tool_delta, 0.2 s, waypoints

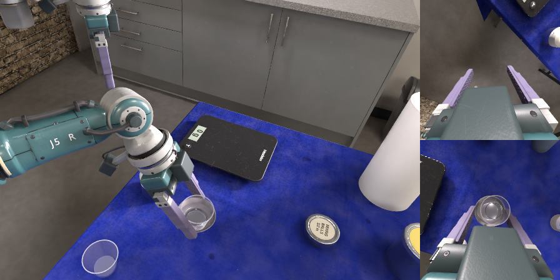R -5 439 288, 42 91 -7, -16 0 -99, 67. L -219 338 589, 0 100 0, 35 0 -94, 80. Camera 499, 4 67 74, 100 -5 0

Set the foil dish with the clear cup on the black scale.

R501500499500500500498 L500500500
